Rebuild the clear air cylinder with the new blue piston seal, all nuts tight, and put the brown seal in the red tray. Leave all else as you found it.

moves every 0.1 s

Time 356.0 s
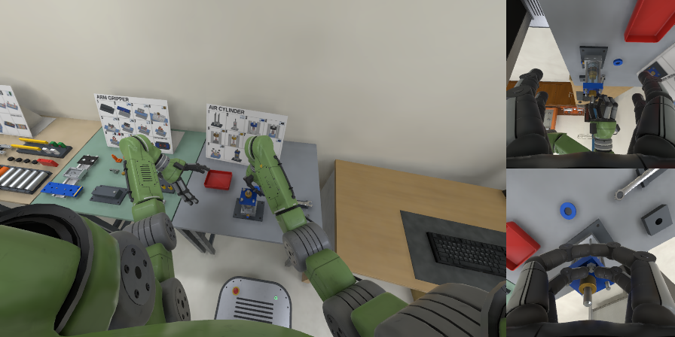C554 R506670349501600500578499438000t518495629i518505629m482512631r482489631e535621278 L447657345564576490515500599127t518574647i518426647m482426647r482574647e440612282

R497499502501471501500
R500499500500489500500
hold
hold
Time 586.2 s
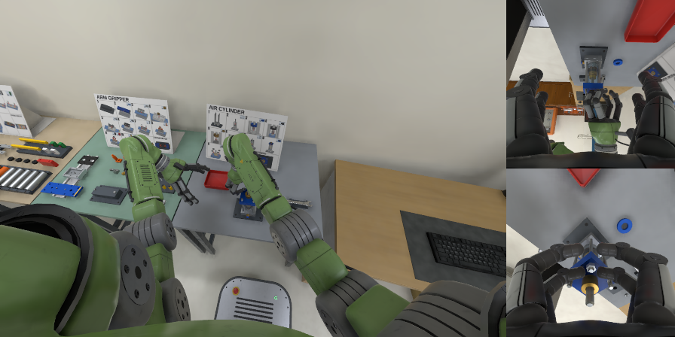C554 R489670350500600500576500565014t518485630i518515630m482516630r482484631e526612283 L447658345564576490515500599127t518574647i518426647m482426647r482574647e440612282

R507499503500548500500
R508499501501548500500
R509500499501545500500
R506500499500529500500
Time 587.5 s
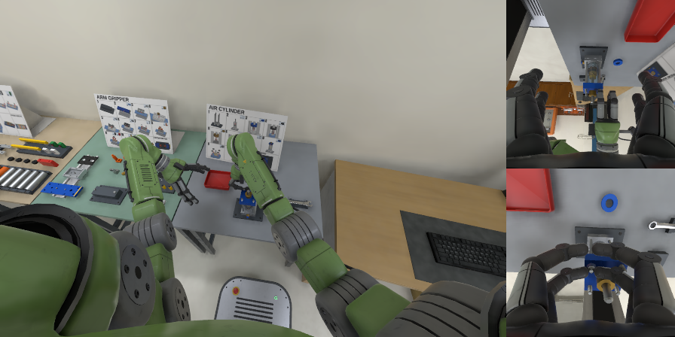C554 R492670352500600501600500492003t518490631i518510630m482512631r482489631e528615283 L447658345564576490515500599127t518574647i518426647m482426647r482574647e440612281

Rt500503500i500495500
Rt500504500m500500499
Rt500501499i500497498m500496498r500504498
Rt500503497i500494496m500492496r500508497
Rt500503497i500493496r500509497
Rt500504497i500493496m500491496r500509496
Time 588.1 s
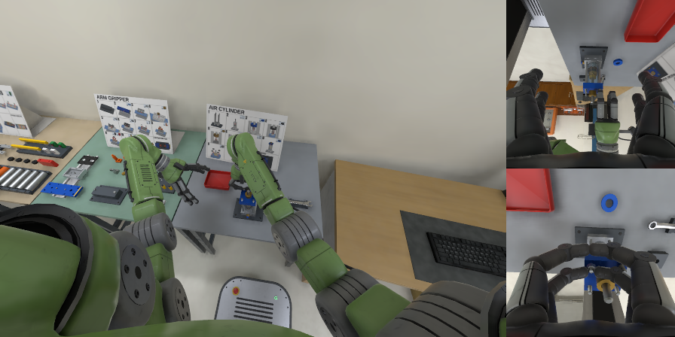C554 R492670352500600501600500492000t518493630i518505630m482512631r482489631e528615283 L447658345564576490515500599127t518574647i518426647m482426647r482574647e440612282

R500499498500497500500t500504497i500492495m500490495r500510495
R498500498500480500500t500505497i500492495m500489494r500511494
R495500498500462500500t500505497i500491495m500488494
R494500497500453500500t500506496i500491494m500487493r500512493
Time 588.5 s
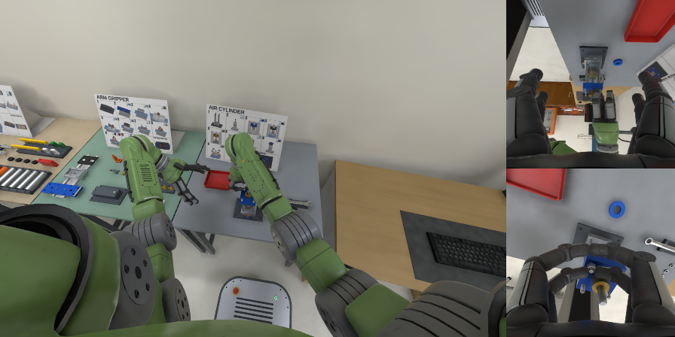C554 R491670351500600500596500527000t518493630i518505630m482512631r482489631e527613283 L447658345564576490515500599127t518574647i518426647m482426647r482574647e440612281

R494499496500452500500i500490493r500513492
R495499494500452500500t500507496i500489493m500486492r500514492
R496499494500455500500i500488492m500485491r500515491
R498499495500471500500t500508495m500484491
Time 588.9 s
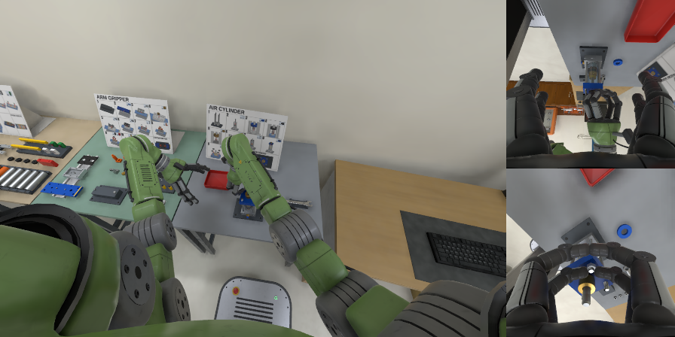C554 R488670350500600500560500580000t518494630i518504630m482512631r482489631e526611282 L448658345564576490515500599127t518574647i518426647m482426647r482574647e440612281

R500499497500488501500i500487491m500483490r500516490
Rt500508494i500487491m500483489r500517489
Rt500509494i500486491m500482489r500518489
hold
Rt500505496i500491494m500486492r500513492
Rt500497500i500502499m500496497r500503497
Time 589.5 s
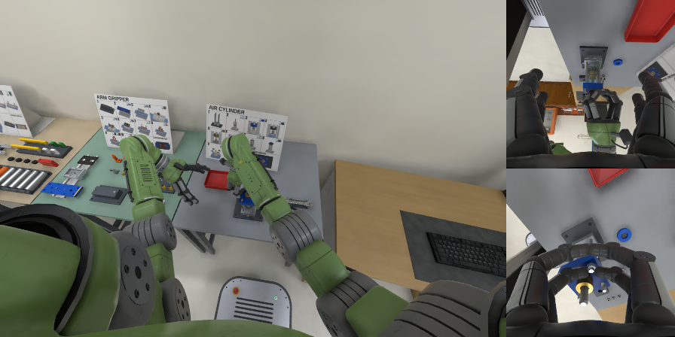C554 R488670350500600500557500582000t518494629i518504629m482512631r482489631e526611282 L447658345564576490515500599127t518574647i518426647m482426647r482574647e440612281

Rt500491501i500510501m500502499r500496499
Ri500511501m500504499r500495499
Rt500494501r500495500
hold
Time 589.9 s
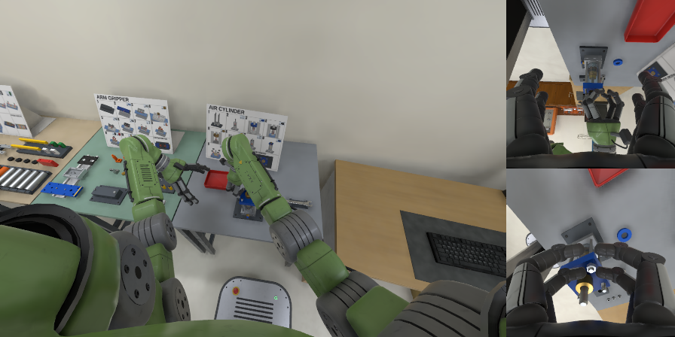C554 R488670350499600500557500582013t518485630i518514630m482515630r482485630e526611282 L447658345564576490515500599127t518574647i518426647m482426647r482574647e440612281

Rm500501500r500499500
R501499499500503500500
R502500501500519500500
R505499503500537500500
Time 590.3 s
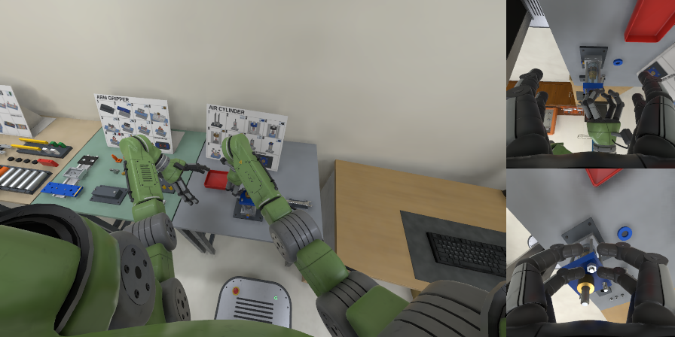C554 R488670350500600500560500580015t518484631i518515630m482516630r482484630e526611282 L447658345564576490515500599127t518574647i518426647m482426647r482574647e440612282

R507499504500547500500
R507499503501549500500
R508499501501549500500
R508499499500545500500
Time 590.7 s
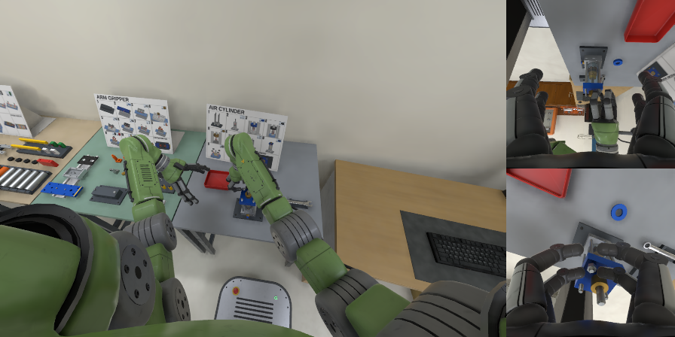C554 R491670351500600501598500518015t518484631i518515630m482516630r482484630e527614283 L447658345564576490515500599127t518574647i518426647m482426647r482574647e440612281

R506500499500529500500
hold
R501499499500502500500
hold
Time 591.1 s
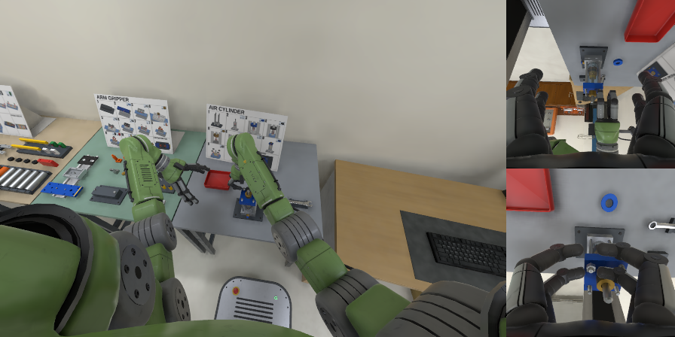C554 R492670352500600501600500492015t518484631i518515630m482516630r482484630e528615283 L447658345564576490515500599127t518574647i518426647m482426647r482574647e440612281

Rt500503500i500497500m500497500r500502500
Rt500505500i500495500m500495500r500505500
R501500499t500505500
Rt500504500i500495500m500495500r500505500
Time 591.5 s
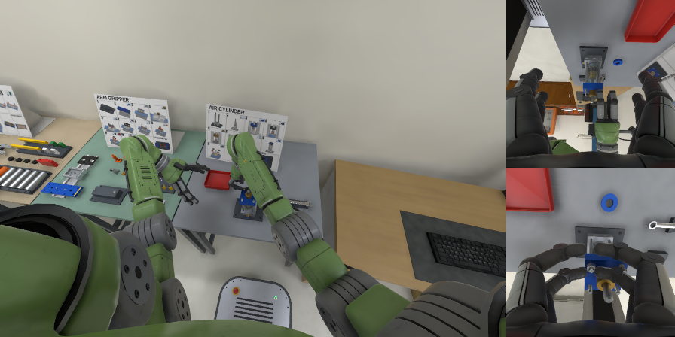C554 R492670352500600500600500492007t518489631i518512630m482512631r482487630e528615283 L447658345564576490515500599127t518574647i518426647m482426647r482574647e440612281

Rt500503500i500495500m500500501r500505500
Rt500503500i500495500m500501500r500500501
Rt500504500i500495500m500500499r500500499
Rt500504500r500499499
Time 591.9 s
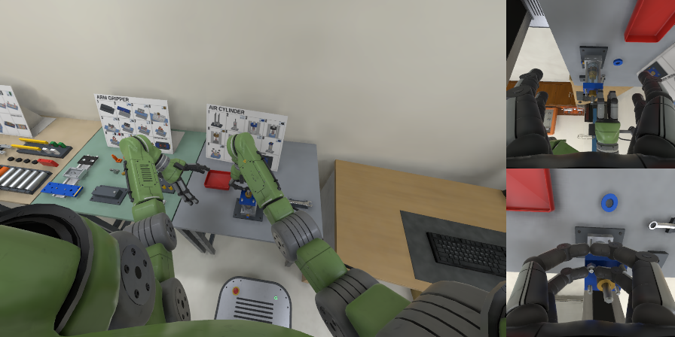C554 R492670352500600500600500492000t518492631i518507631m482513631r482489631e528615283 L447658345564576490515500599127t518574647i518426647m482426647r482574647e440613282

Rt500501499i500497498m500496498r500504498
Rt500502497i500494496m500493497r500507497
Rt500503496i500493495m500491496r500509496
Rt500504497i500493496r500510496
R500499499500497500500t500505498i500493496m500490495r500511495
R498499498500480500500t500505497i500492495m500489494r500511494
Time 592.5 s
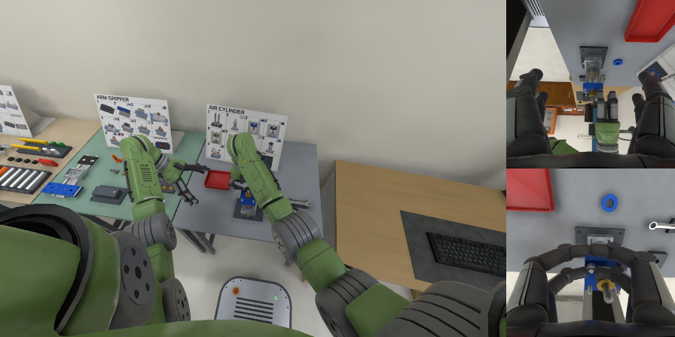C554 R492670352500600500600500493000t518493630i518505630m482513631r482489631e528614283 L447658345564576490515500599127t518574647i518426647m482426647r482574647e440612282

R496499498500463500500i500491495m500488494r500512494
R494499497500453500500t500506497m500487493r500513493
R494499496500451500500t500506496i500490494m500486492r500514492
R495499495500451500500i500489493
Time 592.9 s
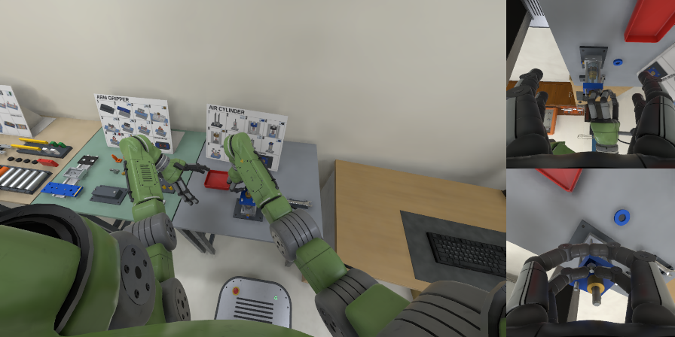C554 R490670351500600500586500551000t518494630i518505630m482513631r482489631e526612283 L447658345564576490515500599127t518574647i518426647m482426647r482574647e440612282

R496500494500455500500t500507495i500488493m500485491r500515491
R498500496500471500500t500508495i500488492m500484490r500516490
R500499498500488501500i500487492m500483490r500517490
Rt500508494i500486491m500482489r500518489
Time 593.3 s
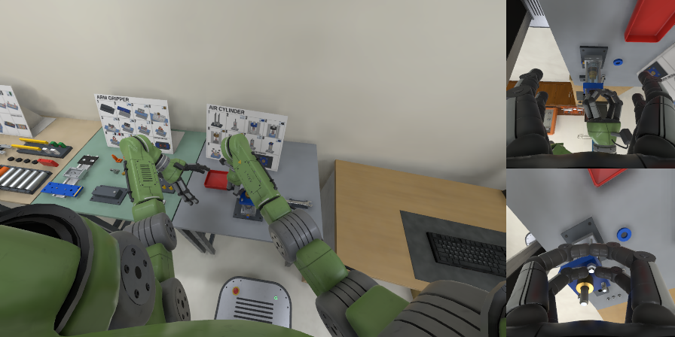C554 R488670350500600500557500582000t518494630i518504629m482512631r482489631e526611282 L447658345564576490515500599127t518574647i518426647m482426647r482574647e440613282

Rt500509494i500486490r500518488
Rm500482488
Rt500505496i500491493m500486491r500514491
Rt500497499i500502498m500496496r500504496
Rt500491501i500510501m500502499r500496499
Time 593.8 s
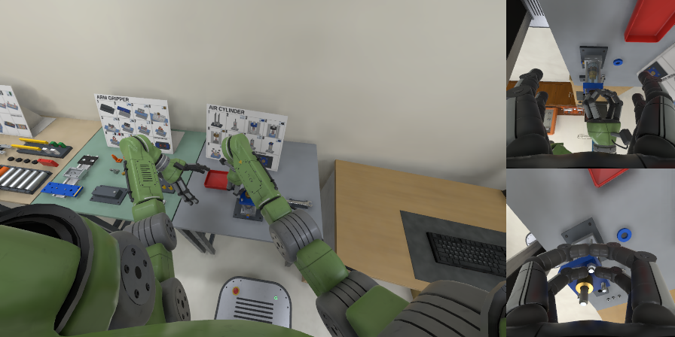C554 R488670350500600500557500582000t518492629i518505628m482512631r482489631e526611282 L447658345564576490515500599127t518574647i518426647m482426647r482574647e440612282

Ri500511502m500504499r500495499
Rr500495500
Rr500497500
Rm500501500r500499500
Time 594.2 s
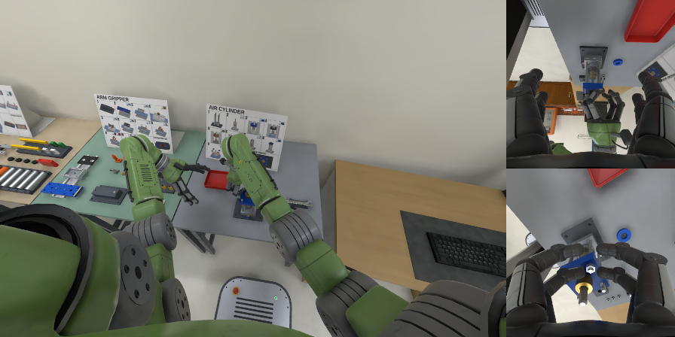C554 R488670350500600500557500582014t518485630i518515631m482516630r482484630e526611282 L447658345564576490515500599127t518574647i518426647m482426647r482574647e440612281

R501500498500503500500
R503500501500520500500
R505499503500537500500
R507499503500547500500
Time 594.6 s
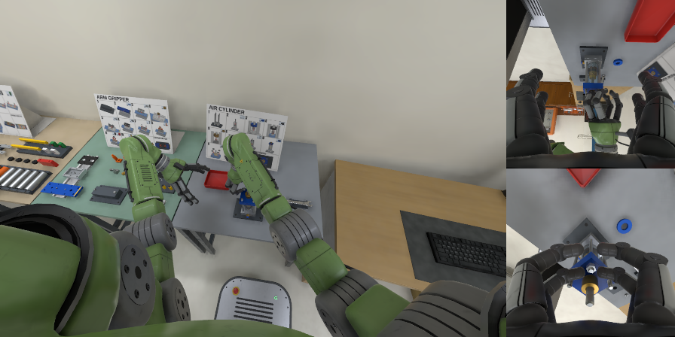C554 R489670351500600500582500558014t518485630i518515631m482516630r482484630e526612283 L447658345564576490515500599127t518574647i518426647m482426647r482574647e440612282

R508499502500548500500
R508499501500548500500
R508499500501545500500
R505500499501530500500
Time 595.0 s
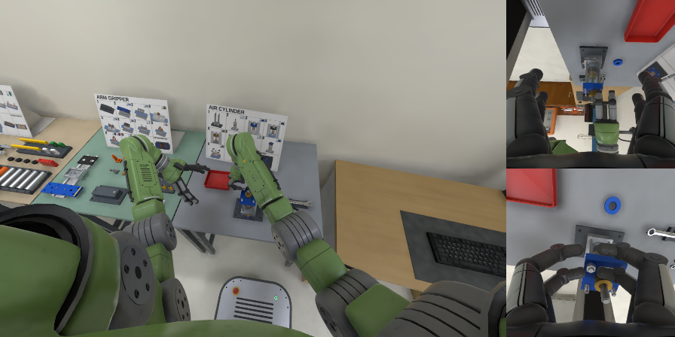C554 R492670352500600501600500496014t518485630i518515631m482516630r482484630e528614283 L447658345564576490515500599127t518574647i518426647m482426647r482574647e440612281

R503500498500512500500
hold
hold
Rt500503500i500497500m500497500r500503500
Rt500505500i500495500m500495500r500505500
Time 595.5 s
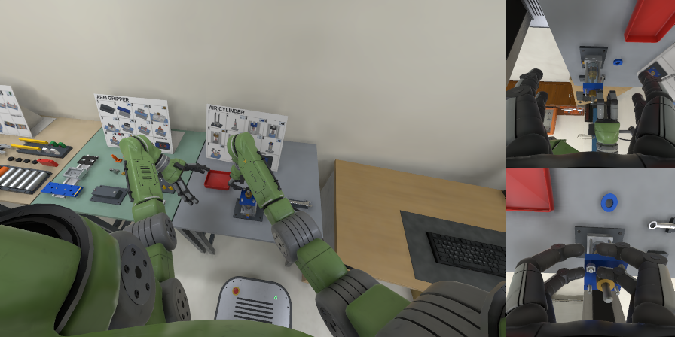C554 R492670352500600500600500492012t518486631i518514631m482515630r482485630e528615283 L447658345564576490515500599127t518574647i518426647m482426647r482574647e440612281

Rt500505500i500495500
Rt500504500i500495500m500495500r500505500
Rt500503500i500495500m500495500r500505500
Rt500503500i500495500m500500499r500500499
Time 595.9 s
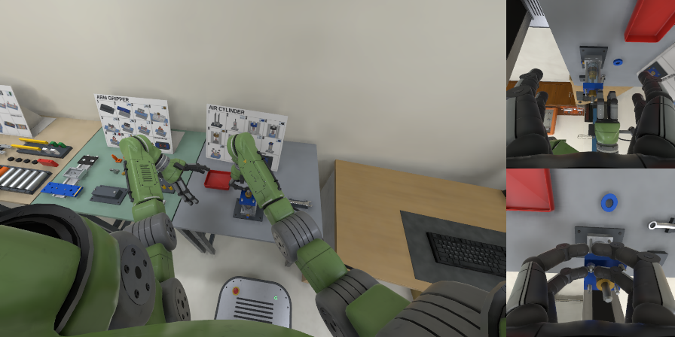C554 R492670352500600501600500492001t518491631i518508631m482512632r482488632e528615283 L447658345564576490515500599127t518574647i518426647m482426647r482574647e440612282

Rt500503500i500495500m500500499r500500499
Rt500504500
Rt500501499i500496498m500495498r500505498
Rt500507494i500487490m500485492r500515492
Rt500514487i500477480m500475482r500525482
Rt500519484i500472474m500469474r500531474
R500499499500497500500t500518485m500469473
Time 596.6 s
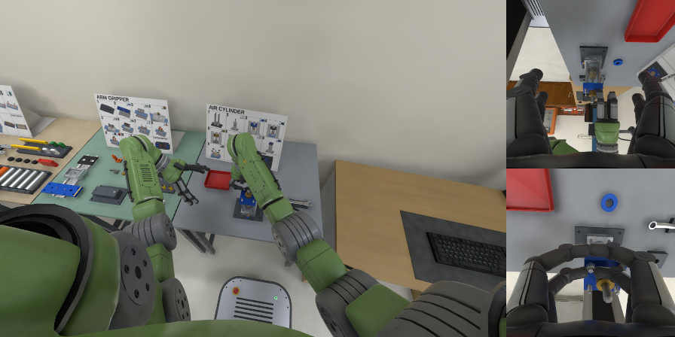C554 R492670352500600500600500492000t518494629i518504629m482512631r482488631e528615283 L447658345564576490515500599127t518574647i518426647m482426647r482574647e440612281

R498499499500481500500t500517486i500473476
R495499498500463500500
R494499497500453500500
R494499496500451500500
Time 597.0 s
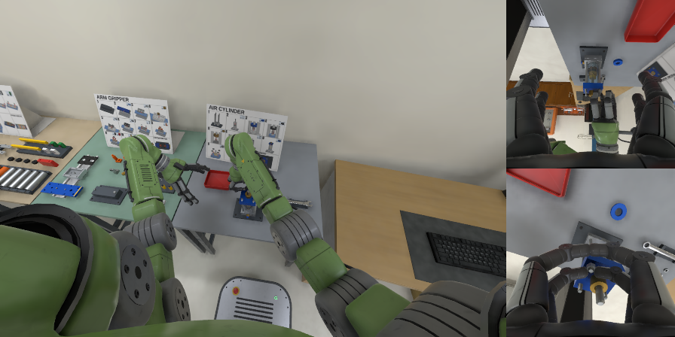C554 R491670351500600500596500526000t518495629i518504629m482512631r482488631e527613283 L447658345564576490515500599127t518574647i518426647m482426647r482574647e440612281

R494499495500451500500
R495499494500455500500
R497499495500471500500
hold
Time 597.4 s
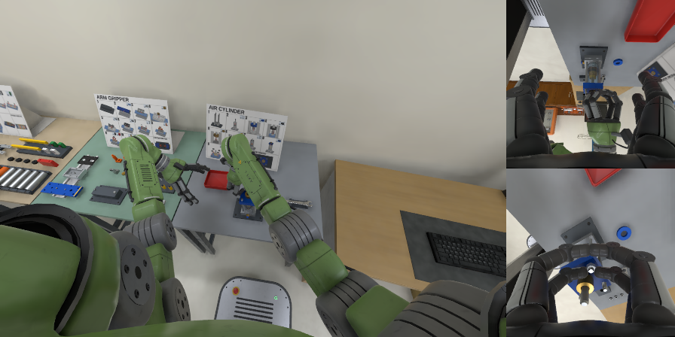C554 R488670350500600500558499581000t518495629i518504629m482512631r482488631e526611282 L447658345564576490515500599127t518574647i518426647m482426647r482574647e440612282

R500499499500498501500
hold
hold
Ri500474477m500469474
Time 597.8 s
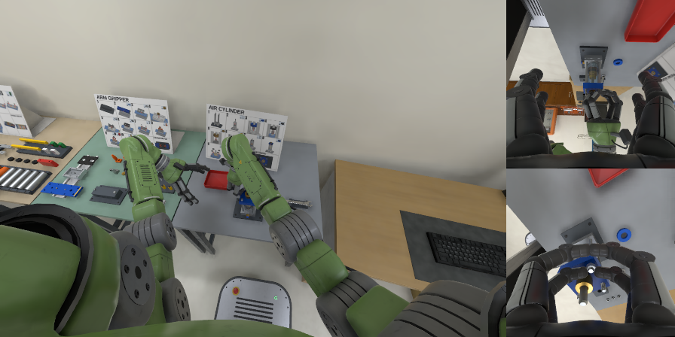C554 R488670350500600500556500583000t518495629i518504629m482512631r482488631e526611282 L447658345564576490515500599127t518574647i518426647m482426647r482574647e440612282

Rt500511491i500481485m500475482r500524482
Rt500500498i500497496m500490493r500510493
Rt500491502i500510501m500502499r500498499
Rt500491502i500512502m500504500r500496500
Rm500505500r500495500
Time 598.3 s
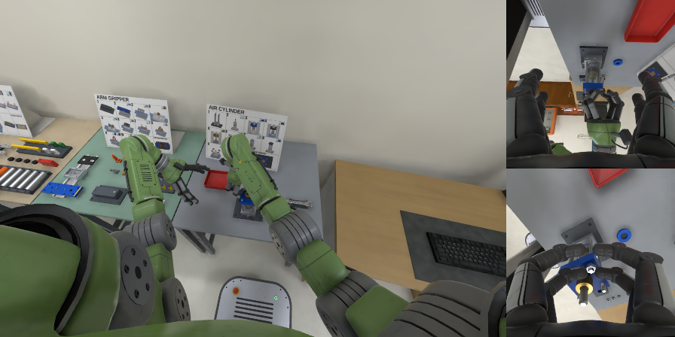C554 R488670350500600500556500583010t518486630i518512630m482514630r482486630e526611282 L447658345564576490515500599127t518574647i518426647m482426647r482574647e440612282

Rm500503501
Rm500501500r500499500
R502499499500504500500
R504500501500520500500
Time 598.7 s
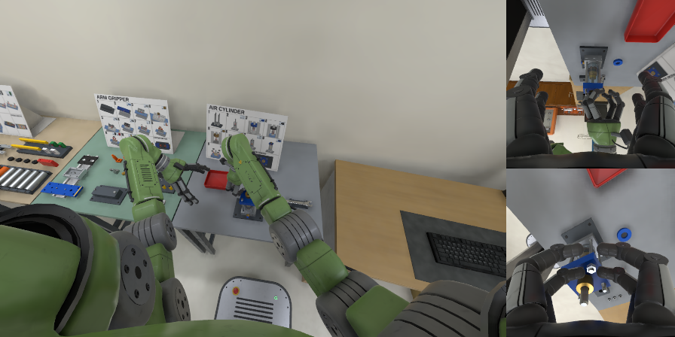C554 R488670350500600500560500580015t518485631i518516630m482516631r482484630e526611282 L447658345564576490515500599127t518574647i518426647m482426647r482574647e440612282

R506500503500537500500
R507499503500546500500
R507499503500548500500
R508499501500549500500
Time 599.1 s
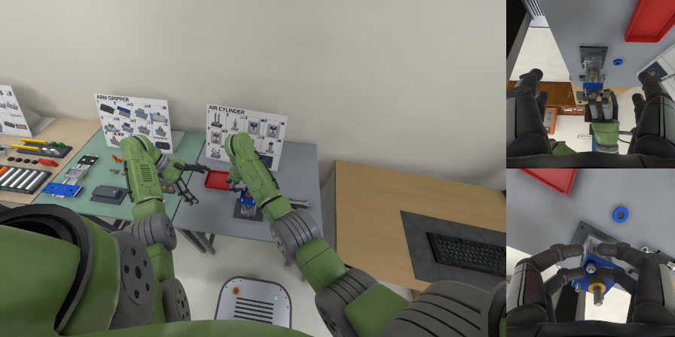C554 R491670352500600500596500527015t518485631i518516631m482516631r482484630e527613283 L447658345564576490515500599127t518574647i518426647m482426647r482574647e440612281

R508499499500546500500
R506499499501529500500
R503500498500511500500
hold
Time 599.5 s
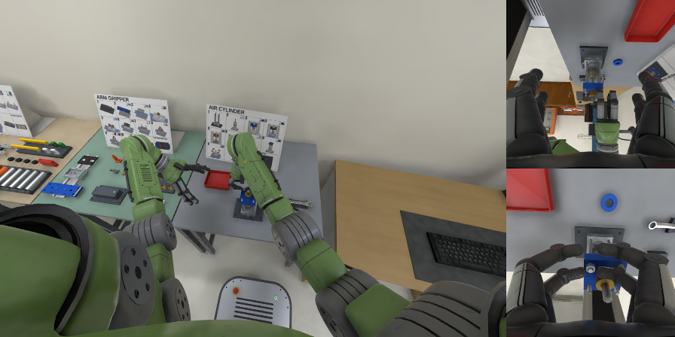C554 R492670352500600500600500492015t518485631i518516631m482516631r482484630e528615283 L447658345564576490515500599127t518574647i518426647m482426647r482574647e440612282

R501499499500500500500
Rt500503500i500497500m500497500r500503500
Rt500505500i500495500m500495500r500505500
Rt500505500
Rt500504500i500495500m500495500r500505500
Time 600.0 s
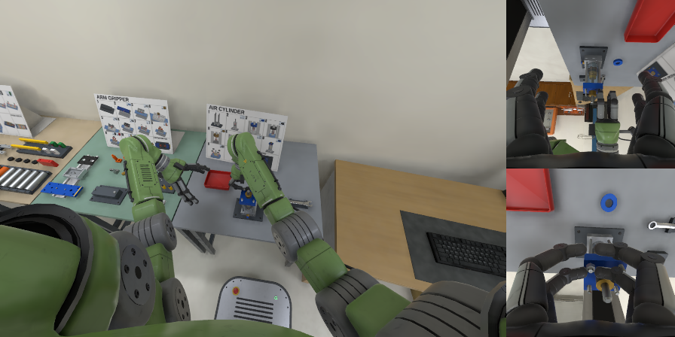C554 R493670352500600500600500492008t518488631i518513631m482513631r482487630e528615283 L447658345564576490515500599127t518574647i518426647m482426647r482574647e440612281

Rt500503500i500495500m500495500r500501500
Rt500503500i500495500m500499500r500500499
R500500499t500504500i500495500m500500499r500500499
R500500499t500504500i500496500
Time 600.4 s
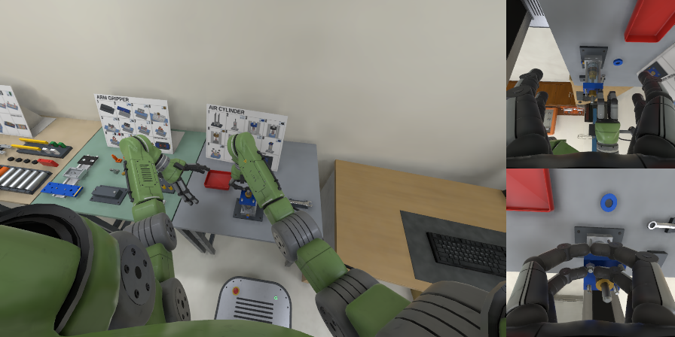C554 R492670352500600500600500492000t518493631i518507631m482511631r482487631e528615283 L447658345564576490515500599127t518574647i518426647m482426647r482574647e440612282

Rt500501499i500497498m500494498r500505498
Rt500507494i500487490m500484491r500514492
Rt500514488i500477481m500474482r500524483
Rt500518483i500473474m500468472r500530474
R500499499500497500500t500517485i500473476m500468473r500531474
R497499498500481500500
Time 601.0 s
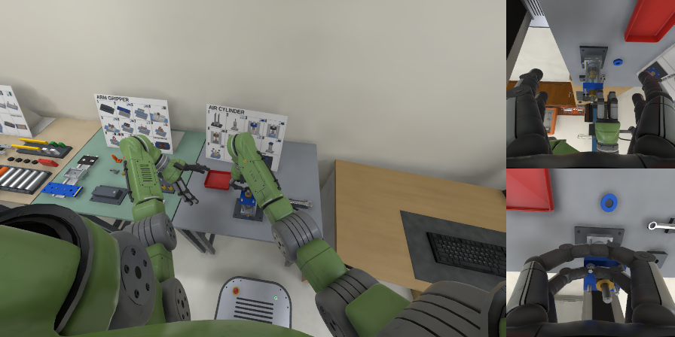C554 R492670352500600500600500493000t518495629i518505629m482511631r482488631e527614283 L447658345564576490515500599127t518574647i518426647m482426647r482574647e440612282

R494499498500463500500t500517486
R493499497500453500500
R494499495500451500500
R494499494500452500500
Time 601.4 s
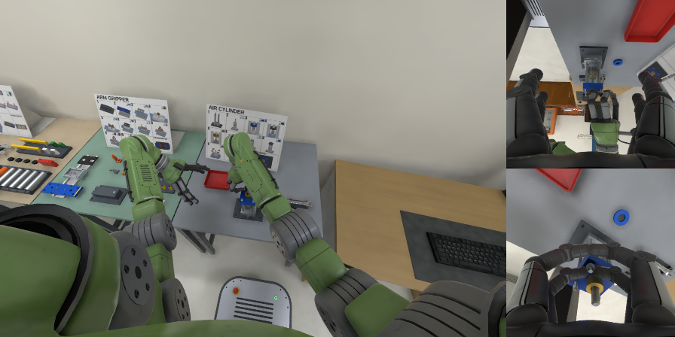C554 R490670351500600500586500551000t518495629i518504629m482511631r482488631e526612283 L447658345564576490515500599127t518574647i518426647m482426647r482574647e440612281

R495499494500455501500
R498499495500471501500
hold
R501499498500498500500m500468472
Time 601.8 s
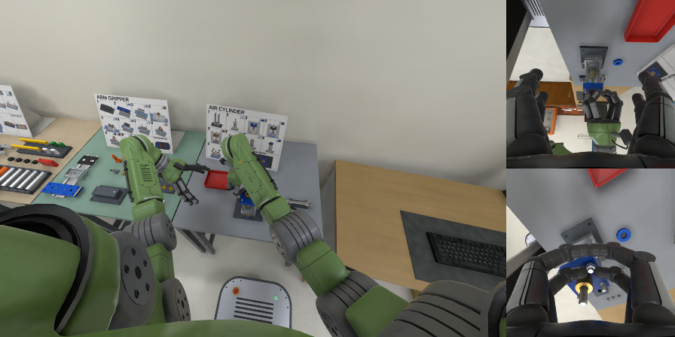C554 R488670350500600500557500582000t518495629i518504629m482511631r482488631e526611282 L447658345564576490515500599127t518574647i518426647m482426647r482574647e440612281

hold
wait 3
Rt500515488i500476480m500470476r500529477
Rt500506495i500488491m500482487r500518488
Rt500494500i500505499m500498496r500503497
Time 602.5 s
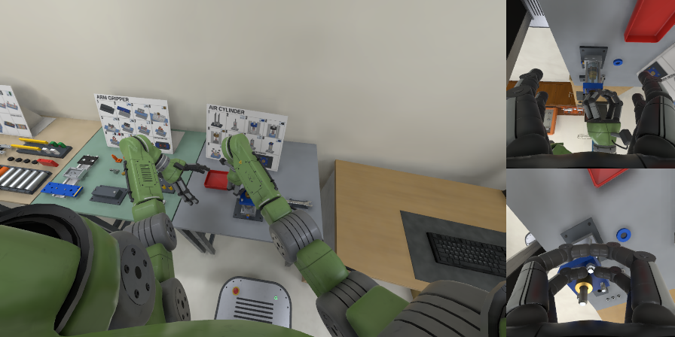C554 R488670350500600500556500583000t518494629i518504629m482511631r482488631e526611282 L447658345564576490515500599127t518574647i518426647m482426647r482574647e440612281

Rt500490502i500511502m500504499r500497500
Rm500505499r500496499
R501499499m500505500r500495500
Rm500502501r500498501
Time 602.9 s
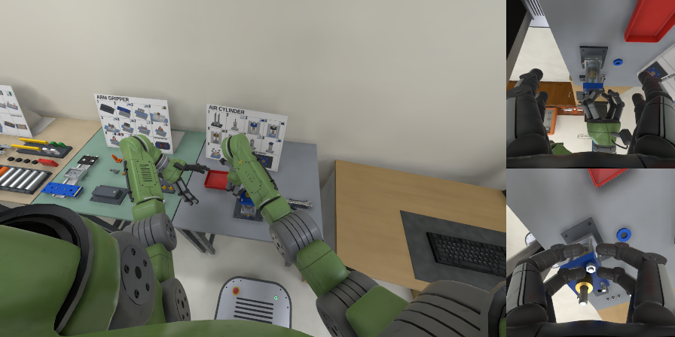C554 R488670350500600500557500582014t518485631i518515631m482516630r482484630e526611282 L447658345564576490515500599127t518574647i518426647m482426647r482574647e440612282

Rr500499500
R502499500500511500500
R504499502500529500500
R505499503500543500500
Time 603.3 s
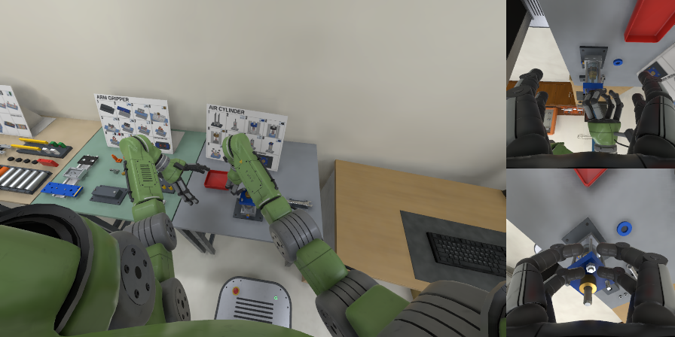C554 R489670351500600500576500565015t518485631i518515631m482516631r482484630e526611282 L447658345564576490515500599127t518574647i518426647m482426647r482574647e440612282

R507499503500548500500
R508499502501549500500
R508500500501549500500
R507500499500538500500
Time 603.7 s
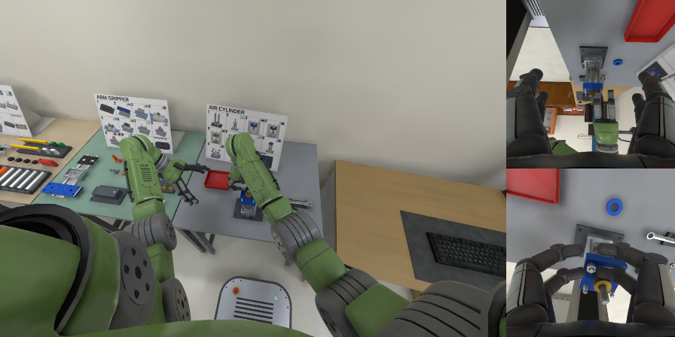C554 R492670352500600501600500501015t518485631i518515631m482516631r482484630e527614283 L447658345564576490515500599127t518574647i518426647m482426647r482574647e440612281

R504499499500519500500
R502499499500505500500
hold
hold
Rt500505500i500495500m500494500r500504501
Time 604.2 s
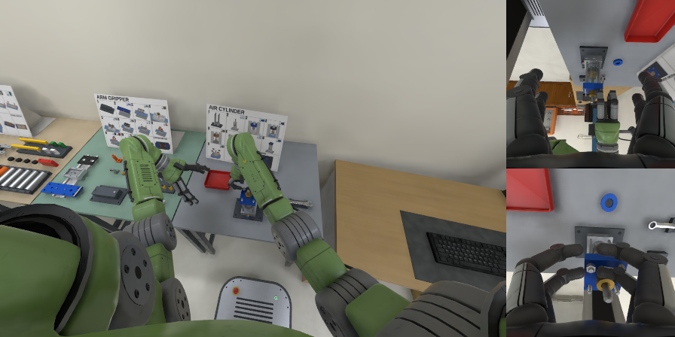C554 R492670352500600500600500492015t518485631i518515631m482516631r482484630e528615283 L447658345564576490515500599127t518574647i518426647m482426647r482574647e440612281

hold
R501499499t500505500i500495500r500505500
Rt500504500i500495500r500506500
Rt500503500i500495500m500499499r500506500
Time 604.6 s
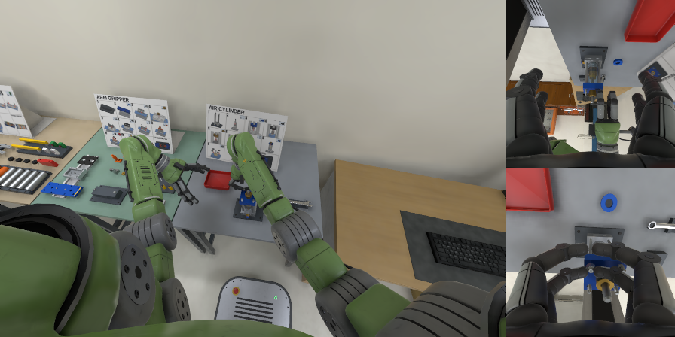C554 R492670352500600500600500492002t518491631i518509631m482512632r482488632e528615283 L447658345564576490515500599127t518574647i518426647m482426647r482574647e440612282

Rt500503500i500495500r500501499
Rt500504500i500496500m500499499r500500499
Rt500501498i500497498m500495497r500505497
Rt500507494i500488491m500485491r500515491
Rt500514488i500478481m500475482r500526482
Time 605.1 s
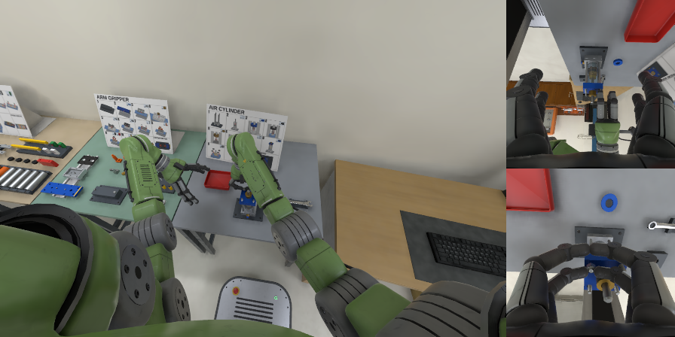C554 R492670352500600500600500492000t518494629i518505629m482512631r482489631e528615283 L447658345564576490515500599127t518574647i518426647m482426647r482574647e440612281

Rt500519484i500472474m500469473r500532472
Rt500518485i500473475
R499499499500490500500t500517486i500473476m500468473
R497499499500471500500
R495499498500457500500
